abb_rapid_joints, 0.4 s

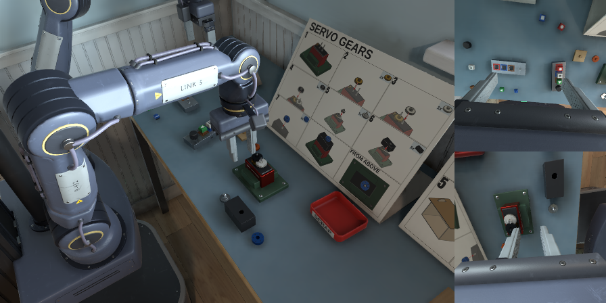R joints 4 9 7 92 -21 80 -79, 421 -283 116, 1 0 -100, -100 7 -1, 34. L joints -32 39 -2 48 -16 103 27, 512 47 208, 0 0 -100, 0 -100 0, 110. Torso joints 285. Base. Camera 129 -775 662, 33 64 -69, 85 -53 -8
T_ROB_R: MoveAbsJ [3.7,8.6,6.9,92.3,-21.5,80.2,-79.3], vmax, fine, tool0;
T_ROB_R: g_MoveTo 33.9;
T_ROB_L: MoveAbsJ [-31.7,38.8,-2.5,47.9,-16.2,103.1,27.3], vmax, fine, tool0;
T_ROB_L: g_MoveTo 110.0;
Set_torso [284.8];
Set_base [0.0,0.0,0.0];

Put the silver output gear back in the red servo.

T_ROB_R: MoveAbsJ [5.5,2.0,5.6,105.3,-21.3,73.7,-81.8], vmax, fine, tool0;
T_ROB_R: g_MoveTo 26.7;
T_ROB_L: MoveAbsJ [-31.7,38.8,-2.5,47.8,-16.3,103.1,27.3], vmax, fine, tool0;
